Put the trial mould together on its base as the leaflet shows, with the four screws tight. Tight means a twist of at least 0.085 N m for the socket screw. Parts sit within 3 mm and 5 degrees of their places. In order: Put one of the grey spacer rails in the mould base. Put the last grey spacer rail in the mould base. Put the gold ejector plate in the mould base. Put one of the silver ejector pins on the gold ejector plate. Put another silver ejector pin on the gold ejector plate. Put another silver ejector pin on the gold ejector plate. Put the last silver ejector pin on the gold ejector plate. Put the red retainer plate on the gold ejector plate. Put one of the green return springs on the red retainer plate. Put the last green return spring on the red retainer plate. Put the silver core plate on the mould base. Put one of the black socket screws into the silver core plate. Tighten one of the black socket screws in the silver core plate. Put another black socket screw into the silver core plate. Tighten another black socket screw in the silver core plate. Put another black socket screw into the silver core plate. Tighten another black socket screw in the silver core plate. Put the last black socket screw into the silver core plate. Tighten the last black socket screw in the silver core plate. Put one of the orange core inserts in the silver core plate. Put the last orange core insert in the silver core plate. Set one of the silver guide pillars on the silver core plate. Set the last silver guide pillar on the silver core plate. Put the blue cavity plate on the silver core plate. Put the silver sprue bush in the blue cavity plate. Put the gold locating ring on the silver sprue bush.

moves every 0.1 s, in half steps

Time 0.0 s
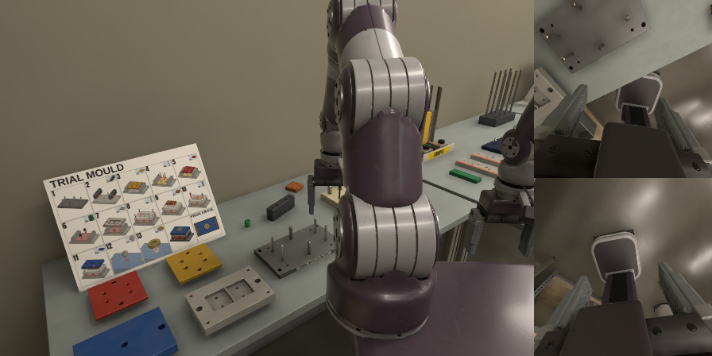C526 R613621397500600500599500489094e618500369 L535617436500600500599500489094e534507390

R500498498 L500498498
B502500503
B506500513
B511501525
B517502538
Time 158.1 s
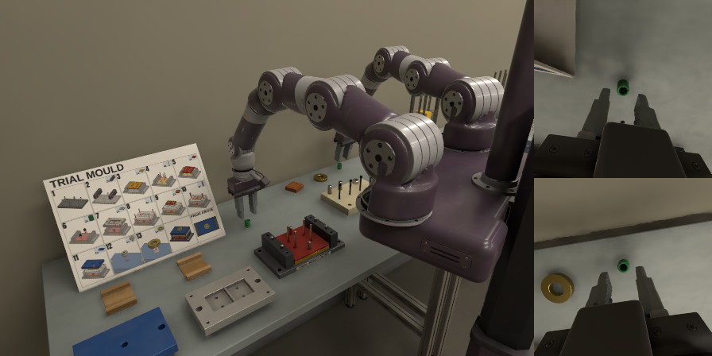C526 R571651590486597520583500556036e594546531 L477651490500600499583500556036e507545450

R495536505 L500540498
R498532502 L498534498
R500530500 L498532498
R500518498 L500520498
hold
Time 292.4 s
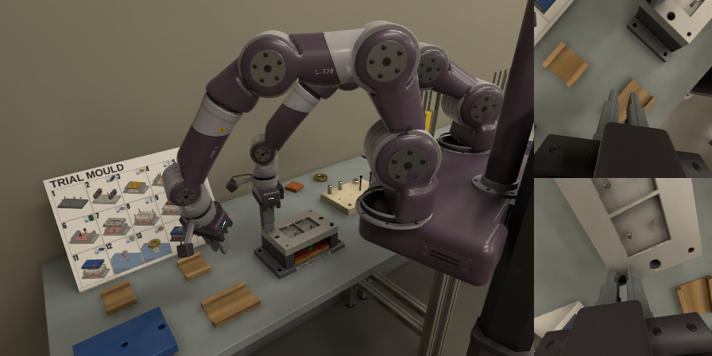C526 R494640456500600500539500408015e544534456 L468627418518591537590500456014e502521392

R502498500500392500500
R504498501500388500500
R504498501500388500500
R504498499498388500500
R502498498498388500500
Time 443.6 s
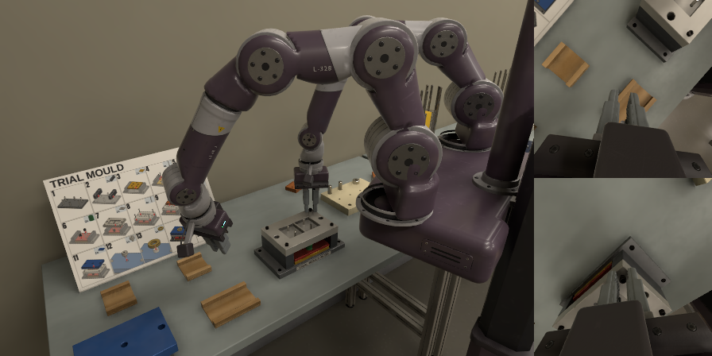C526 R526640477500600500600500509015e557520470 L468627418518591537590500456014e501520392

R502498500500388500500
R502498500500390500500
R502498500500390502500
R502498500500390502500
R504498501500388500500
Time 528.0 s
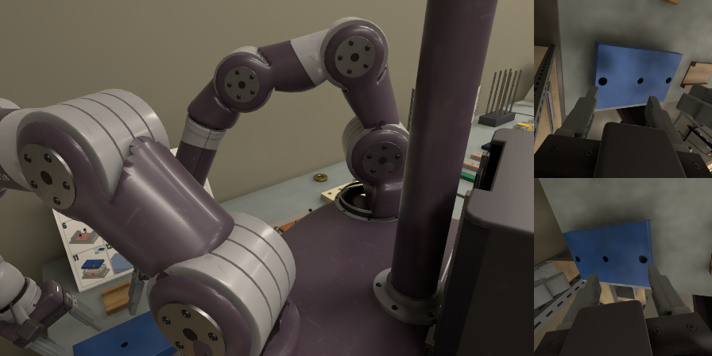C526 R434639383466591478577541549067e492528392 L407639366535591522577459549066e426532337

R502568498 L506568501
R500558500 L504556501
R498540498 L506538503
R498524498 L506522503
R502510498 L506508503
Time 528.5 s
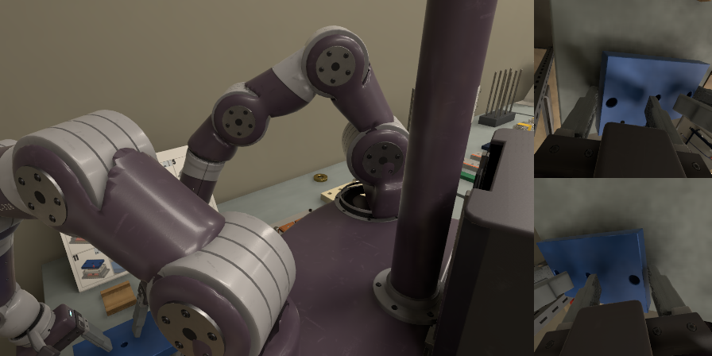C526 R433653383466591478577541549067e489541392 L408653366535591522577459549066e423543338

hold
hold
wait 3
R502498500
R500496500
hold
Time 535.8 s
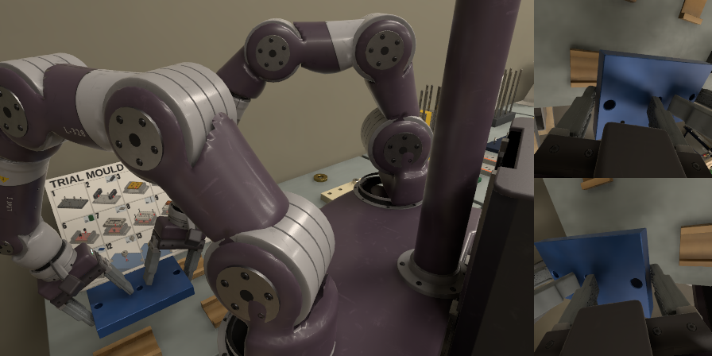C526 R443626391466591478577541549073e504517401 L420626376534591522577459550073e442521345

B500498500
hold
B500499500
B499498500
B499496499
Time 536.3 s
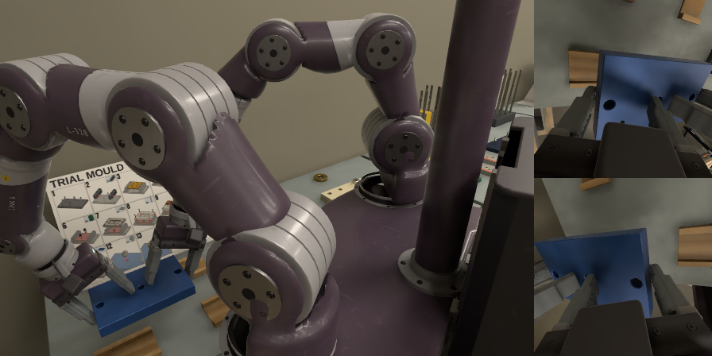C526 R443626392466591478577541549073e504517401 L420626377534591522577459550073e442521346

B499495499
B499494500
B498493500
B498492500
B498491500
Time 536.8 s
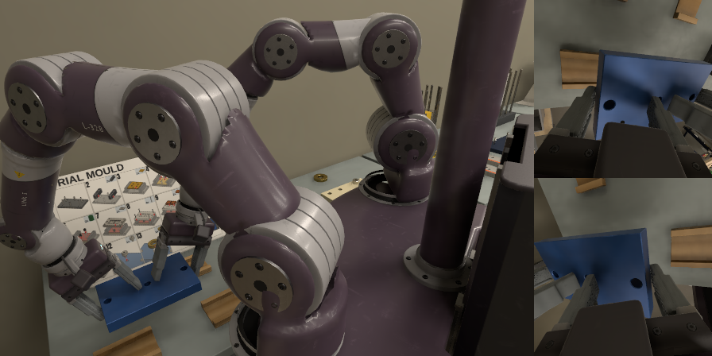C526 R446626394466591478577541549073e507517404 L423626379534591522577459550073e445521348

B498490500
B497490500
B497490500
B497490500
B498490499
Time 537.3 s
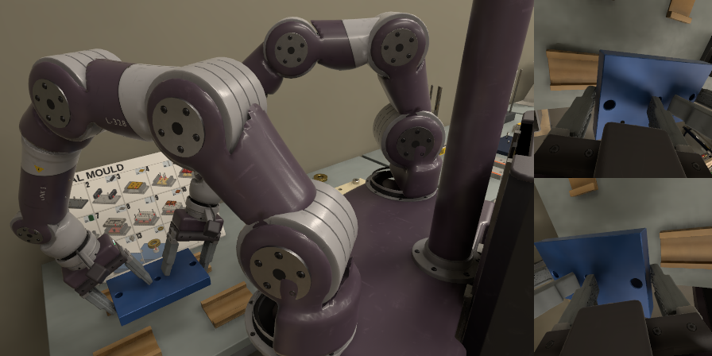C526 R450626398466591478577541549073e511517407 L427626383534591522577459550073e449521352

B498490499
B498490500
B498491500
B498493500
B498494500
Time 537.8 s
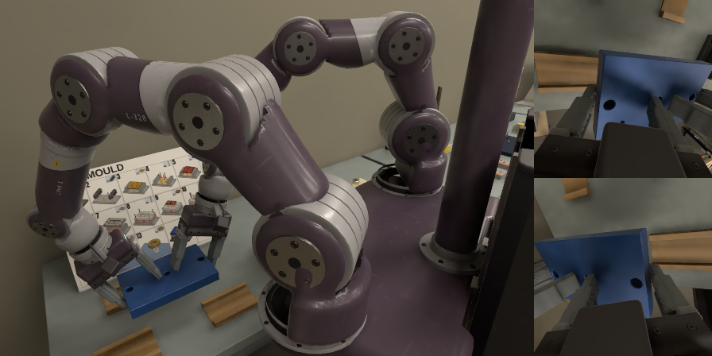C526 R454626401466591478577541549073e515517410 L431626386534591522577460549073e453521355

B498495500
B499496500
B500497500
hold
hold
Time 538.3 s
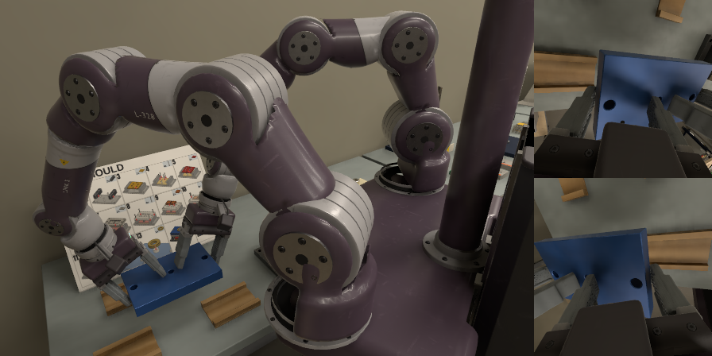C526 R456626402466591478577541549073e516517412 L433626388534591522577459549073e454521356

B499499500
B499497500
B499495500
R494490499 B498494500
B498492500
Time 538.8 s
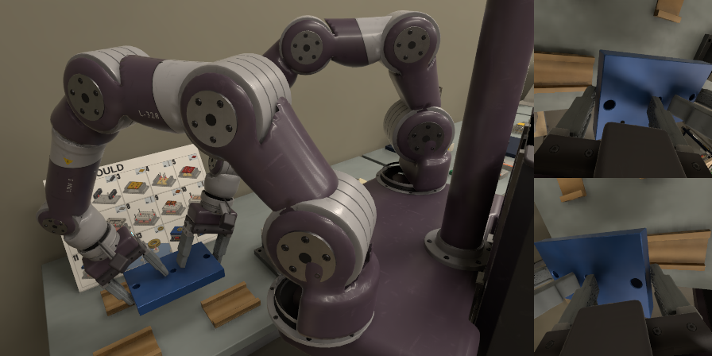C526 R457626403466591478577541549073e518517413 L434626388534591522577459549073e456521357

B498491499
B498491499
B498491500
B498490500
B497489500
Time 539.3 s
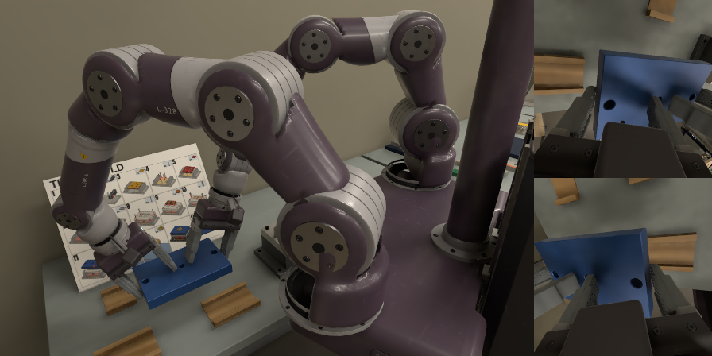C526 R461626407466591478577541549073e522517416 L438626392534591522577459549073e459521361

B497489500
B497490500
B498491500
B498491500
B498491499
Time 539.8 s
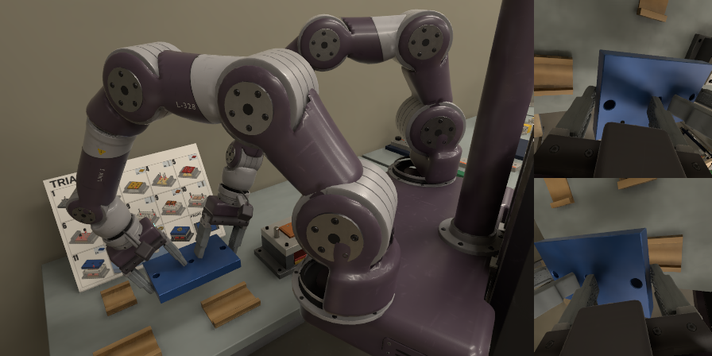C526 R465626410466591478577541549073e526517420 L442626395534591522577459549073e463521364

B498492499
B498494500
B499495500
B499497500
B500498500
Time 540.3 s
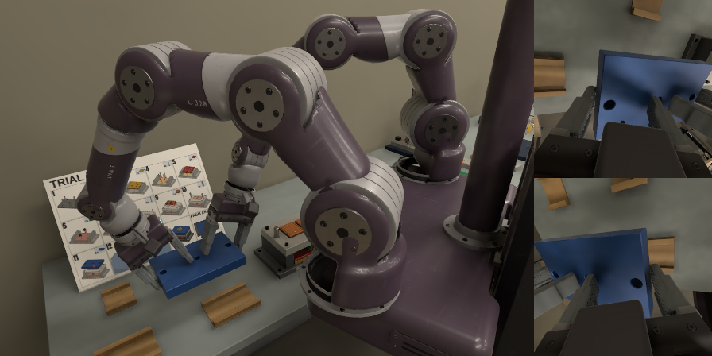C526 R468626413466591478577541549073e528517422 L445626398534591522577460549073e466521366

hold
B500499500
B499498500
B499496500
B499495500
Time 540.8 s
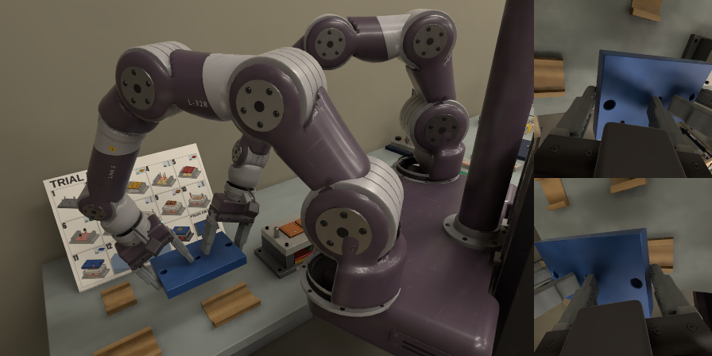C526 R468626413466591478577541549073e529517423 L445626398534591522577459549073e467521367

B498494500
B498492500
B498491500
B498491500
B498491499
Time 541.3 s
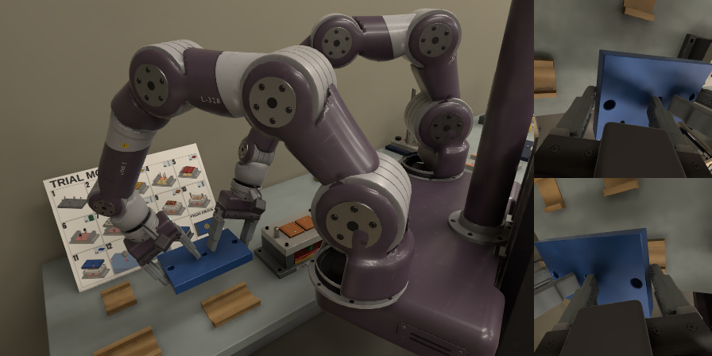C526 R471626416466591478577541549073e532517425 L448626401534591522577459549073e470521370

B497490499
B497489500
B497489500
B498490500
B498491500
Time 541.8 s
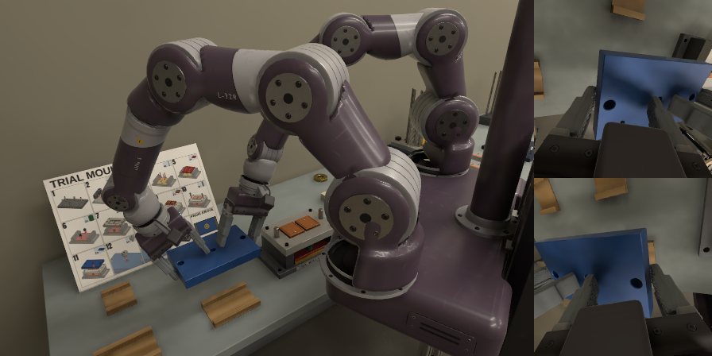C526 R476626420466591478577541549073e537517429 L453626405534591522577460549073e474521374

B498491500
B498491500
B498493500
B498494500
B499495499
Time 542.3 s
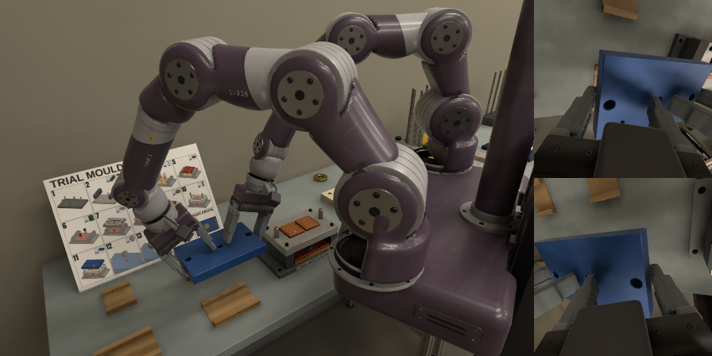C526 R479626423466591478577541549073e540517432 L456626408534591522577460549073e477521376

B499496500
hold
hold
B500499500
B500498500
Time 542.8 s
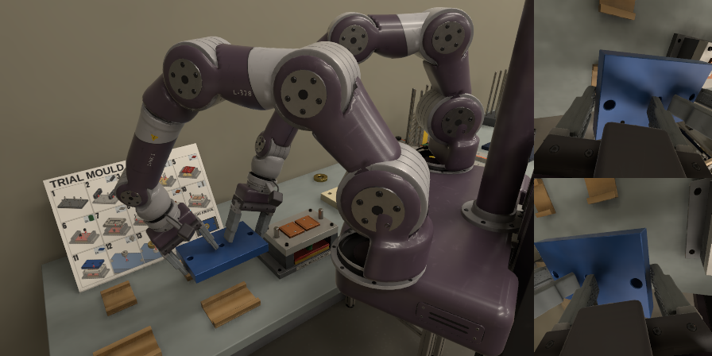C526 R480626423466591478577541549073e541517432 L457626408534591522577459549073e478521377

B499497500
B499496499
B499494499
B499493500
B498492500
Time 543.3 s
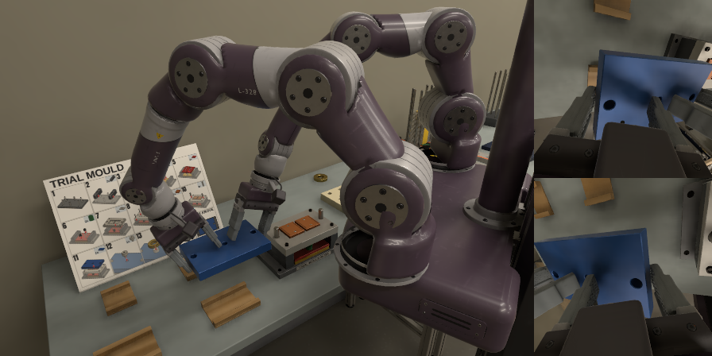C526 R482626425466591478577541549073e543517434 L459626410534591522577459549073e480521379

B498492500
B498491500
B497490500
B497490500
B497490500
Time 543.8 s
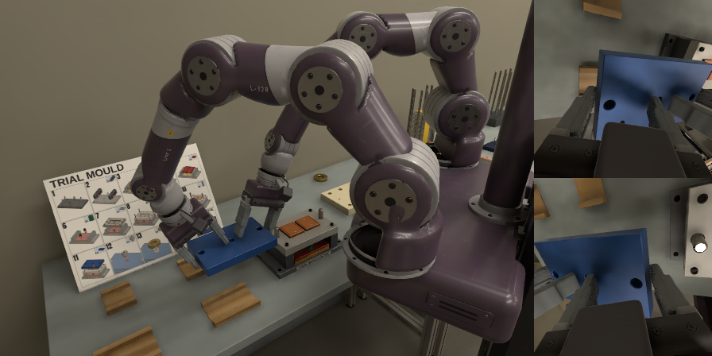C526 R486626428466591478577541549073e547517437 L463626413534591522577459549073e484521382

B498489499
B498489499
B498490500
B497490500
B497490500
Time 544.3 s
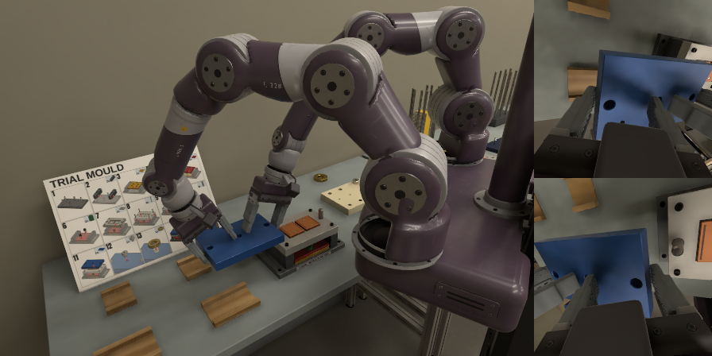C526 R490626432466591478577541549073e551517441 L467626417534591522577459549073e488521386

B498491500
B498492500
B498493500
B499494500
B499495500
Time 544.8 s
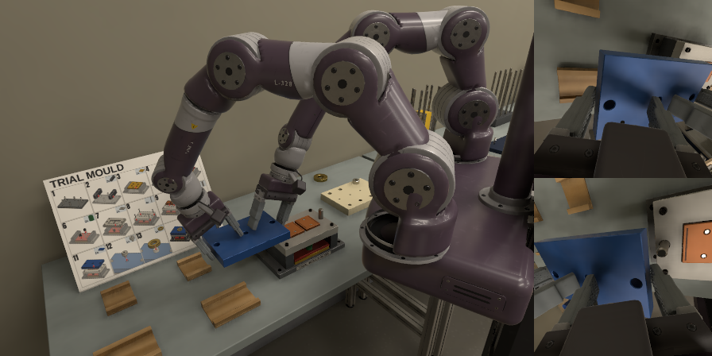C526 R493626435466591478577541549073e554517444 L470626420534591522577459549073e492521389

B499496500
B499497500
hold
hold
B500499499
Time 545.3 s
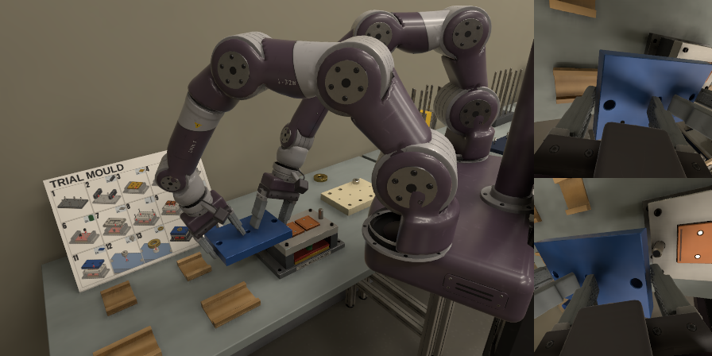C526 R494626436466591478577541549073e555517445 L471626421534591522577460549073e493521390

B499498499
B499496500
B499495500
B499494500
B498493500
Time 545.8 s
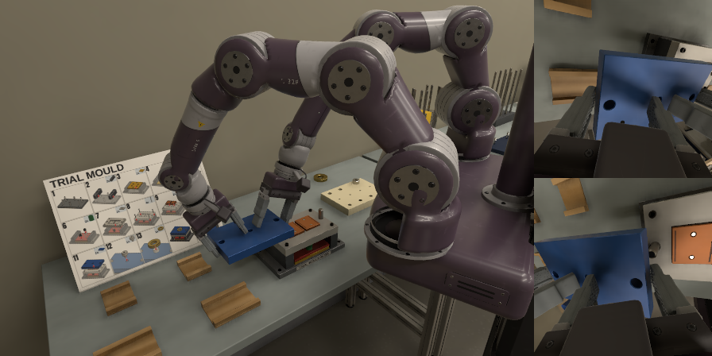C526 R496626437466591478577541549073e557517446 L473626423534591522577459549073e494521391

B498492500
B498491500
B498491500
B498490500
B497490500
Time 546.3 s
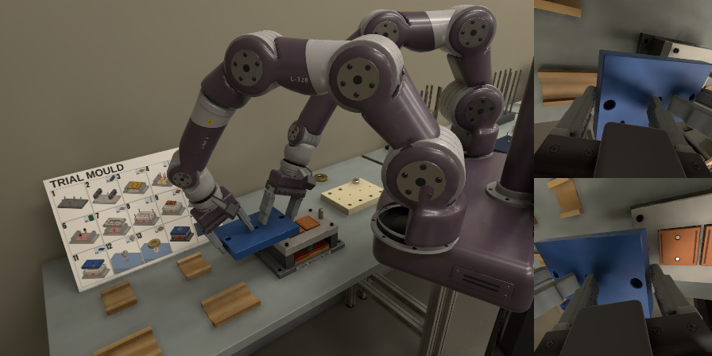C526 R500626440466591478577541549073e561517449 L476626426534591522577459549073e498521394

B497490500
B497490499
B498489499
B498490500
B498490500
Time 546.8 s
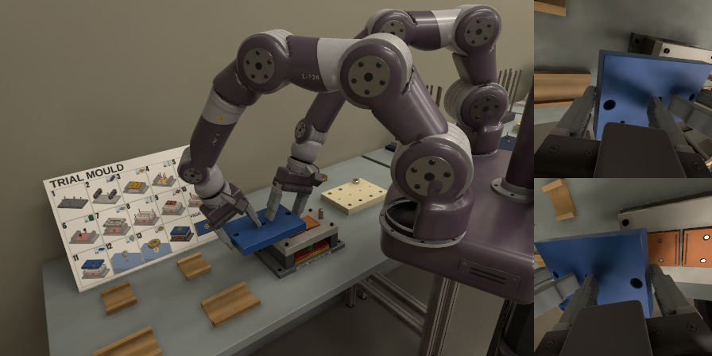C526 R504626444466591478577541548073e565517453 L481626429534591522577459549073e502521398

B497491500
B498491500
B498492500
B498493500
B498494500
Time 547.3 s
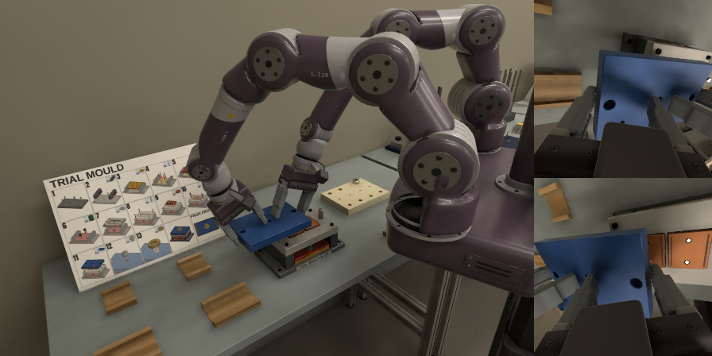C526 R507626447466591478577541548073e568517456 L484626432534591522577459549073e506521401

B499495500
B500497500
B500498500
hold
hold
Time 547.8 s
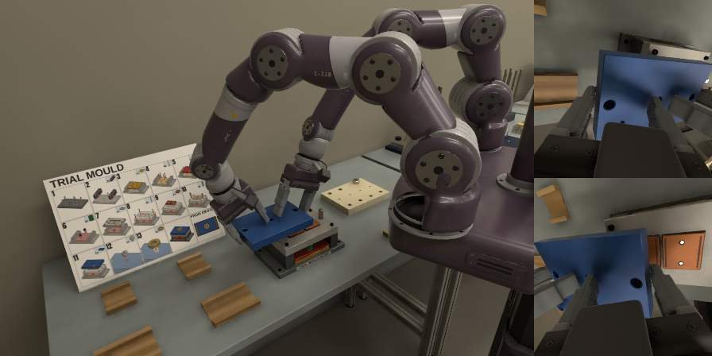C526 R509626448466591478577541548073e570517457 L485626433534591522577459549073e507521402

B499499500
B499497500
B499495499
B499494499
B498494500
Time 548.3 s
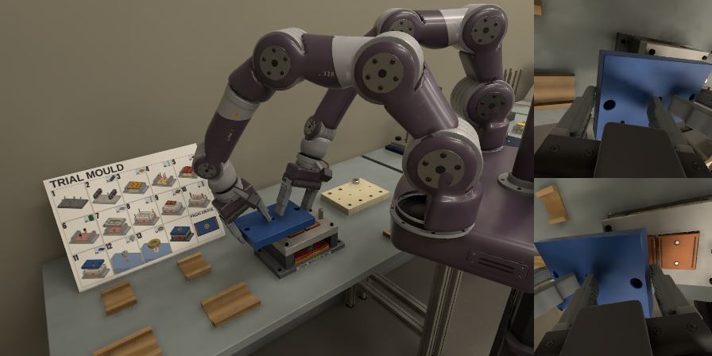C526 R510626449466591478577541548073e571517458 L487626435534591522577459549073e508521403

B498493500
B498492500
B498491500
B498490500
B498490500
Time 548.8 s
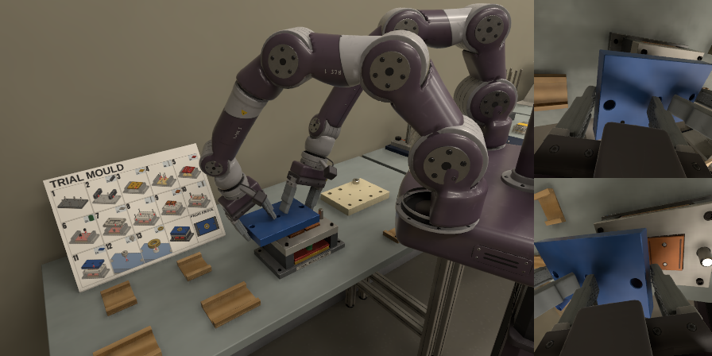C526 R514626452466591478577541548073e575517461 L490626437534591522577459549073e512521406

B497489500
B497489499
B497489499
B498490500
B498490500
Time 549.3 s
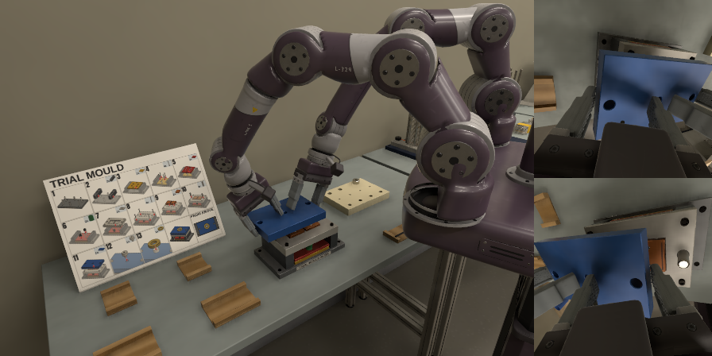C526 R518626456466591478578541548073e579517465 L495626441534591522578459548073e516521410

B498491500
B497491500
B498492500
B498493500
B499494500
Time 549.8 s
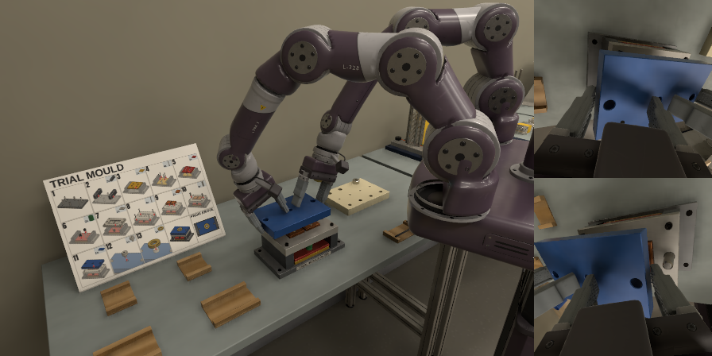C526 R522626459466591478578541548073e583517467 L498626444534591522578460548073e520521413

B499495500
B499496500
B499497500
hold
B500499500
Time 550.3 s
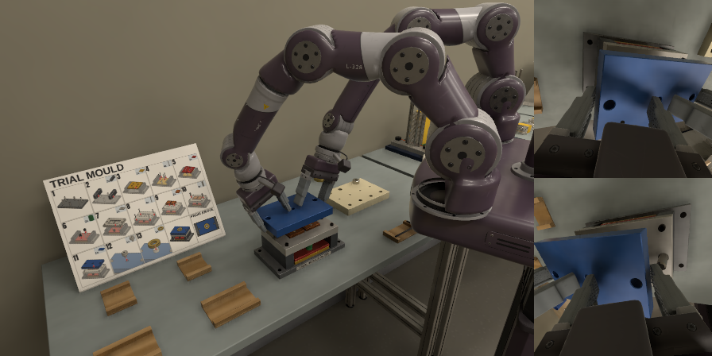C526 R523626460466591478578541548073e584517469 L500626446534591522578460548073e521521414

B499498500
B499496500
B499494499
B498492499
B497491500
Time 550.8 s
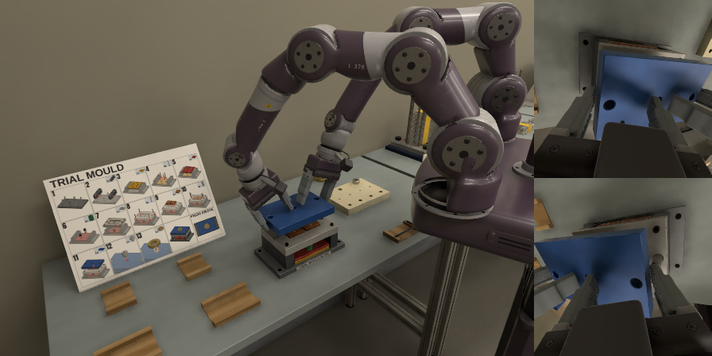C526 R525626462466591478578541548073e586517470 L501626447534591522578459548073e523521416

B498490500
B498490500
B498491500
B498492500
B498494500
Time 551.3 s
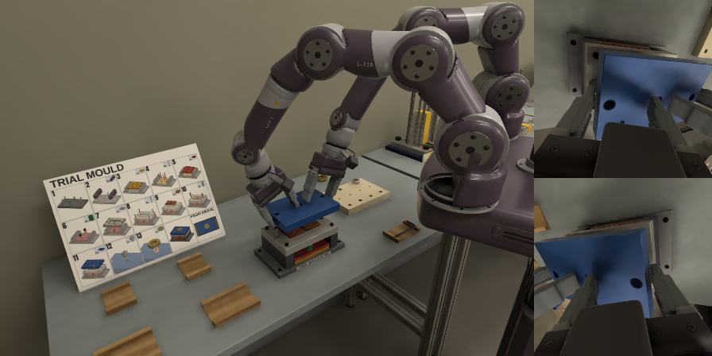C526 R529626465466591478578541548073e590517474 L506626451534591521578459548073e527521419

B499496500
hold
hold
hold
hold
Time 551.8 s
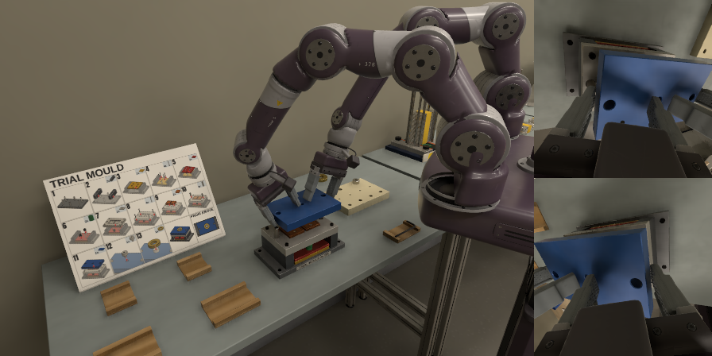C526 R530626466466591478578541548073e591517474 L506626451534591521578459548073e528521420

hold
hold
R491490494 L512496500
R487492492 L509498497
R486496489 L507500493501500496500
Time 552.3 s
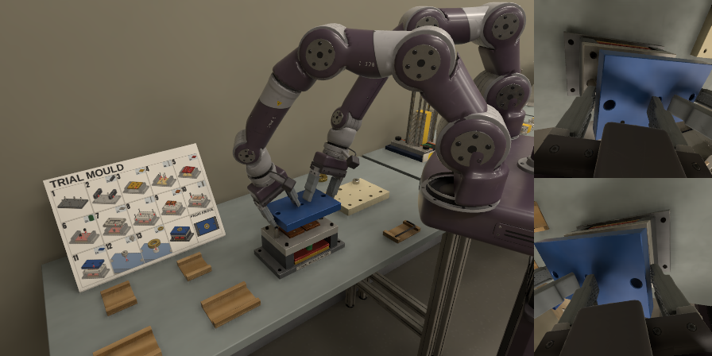C526 R529626465466591478578541548073e590517474 L506626451534591521578459548073e527521419

R486498487499498506500 L507504493
R486500489 L507506493
R487502492 L509508495502500498500
R489502494 L512508500
R492500497 L514508502
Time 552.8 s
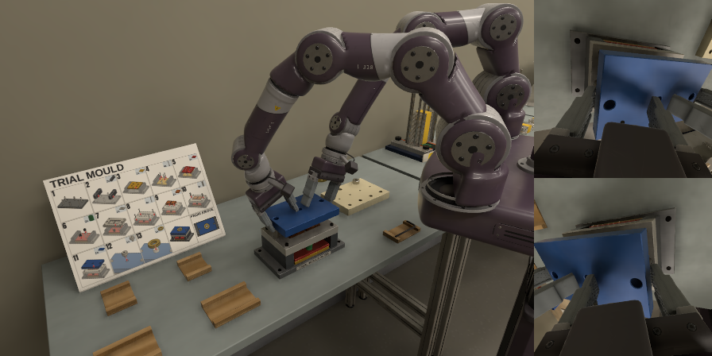C526 R528629464465591478577541549073e589520473 L505629449534592522577460549073e526522418

hold
R492492499
hold
hold
R490490496 L512498502
R490492496
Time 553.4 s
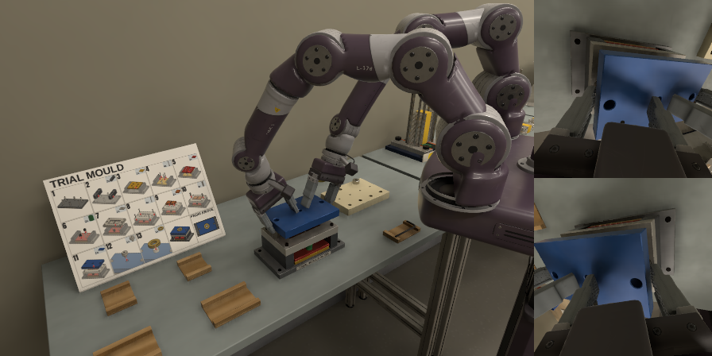C526 R528630464465591478577541549073e589521473 L505630449534592522577460549073e526523419

R490494496 L512500502
R490496498 L512502502
R490496498 L512504502
R490496498 L513504504
R492498499 L514504502
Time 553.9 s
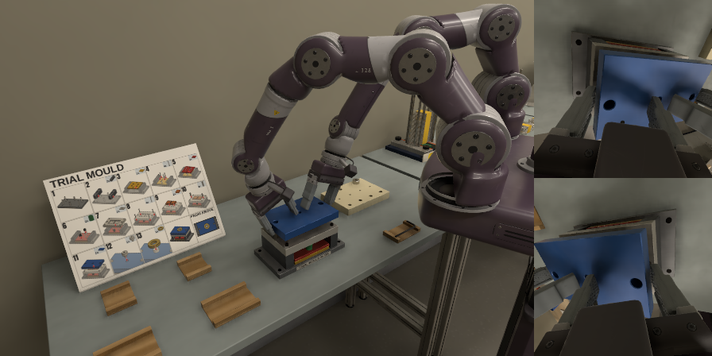C526 R528631464465591478577541549074e588522473 L505631449533592522577460549073e525524419

R492498497 L514504502
L514502502
hold
hold
R490494498 L514500502
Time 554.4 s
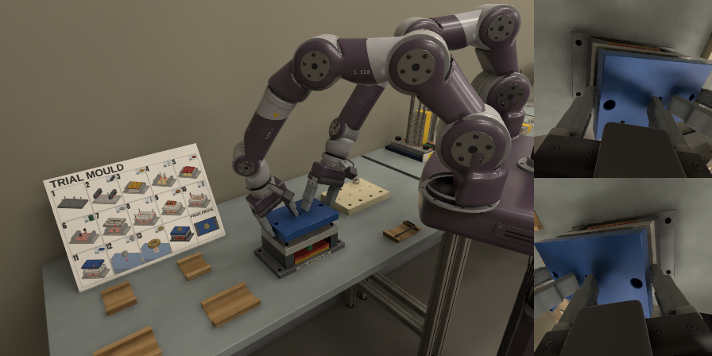C526 R528632464465591478577541549073e588523473 L505633449533592522577460549073e525525419

R490498498 L514504502
R490500498 L514508502
R490500498 L513508504
R490500496 L513508504
R490498496 L514506502
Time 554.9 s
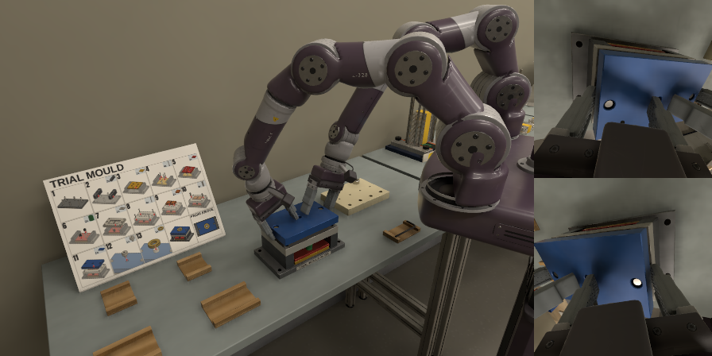C526 R528635464466591478577541549074e588525473 L505635449533592522577460549073e524527419

R490496496 L514504502
R490496496 L514502502
R492496497 L514502502
R492494497 L512502502
R492494497
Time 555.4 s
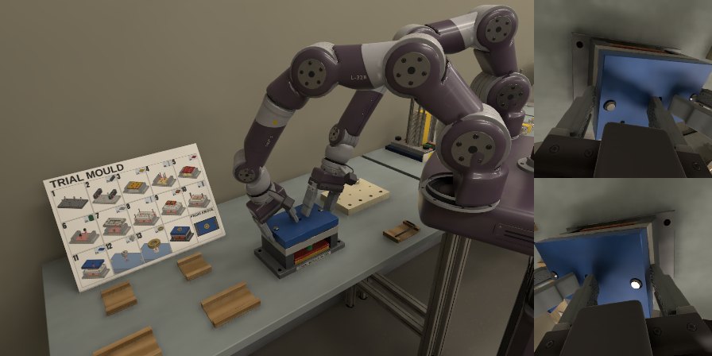C526 R528637464465591478577541549073e587526473 L505637449534592522577460549073e524528419

R494492497 L510498502
R494492497
L510498502500500498500
hold
hold
